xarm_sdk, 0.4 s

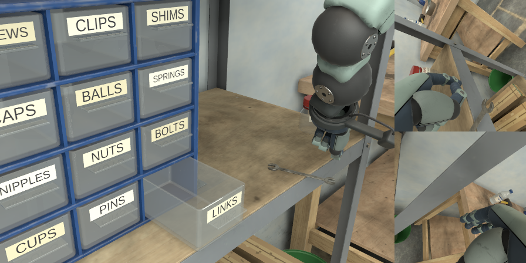R 529 91 222, 0 0 -100, 100 0 0, 81, tips 13 -10 103, 18 89 104, 3 90 105, -11 90 102. L 373 309 28, 11 18 -98, -86 51 -1, 0, tips 28 -65 79, 24 -92 102, 4 -34 53, -8 -32 49. Camera -204 522 339, 91 -1 -40, 0 -100 1
right.set_servo_cartesian([529.0, 91.2, 221.9, -179.8, 0.1, 90.1])
right.set_gripper_position(850)
right.move_thumb(12.5, -10.3, 103.3)
right.move_index(17.8, 89.0, 104.3)
right.move_middle(3.3, 89.6, 105.3)
right.move_ring(-10.6, 89.9, 102.2)
left.set_servo_cartesian([372.6, 309.1, 28.0, -179.7, 12.1, -120.6])
left.set_gripper_position(0)
left.move_thumb(27.9, -65.5, 79.1)
left.move_index(24.4, -91.9, 102.4)
left.move_middle(4.4, -33.5, 53.5)
left.move_ring(-8.1, -32.0, 49.3)

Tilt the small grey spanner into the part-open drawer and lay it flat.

right.set_servo_cartesian([528.2, 93.5, 222.1, -180.0, 0.0, 90.1])
left.set_servo_cartesian([372.5, 310.2, 27.7, -179.6, 12.3, -120.5])
left.move_thumb(27.9, -65.4, 79.1)
left.move_index(24.4, -92.2, 102.0)
left.move_middle(4.4, -33.4, 53.8)
left.move_ring(-8.1, -32.0, 49.2)
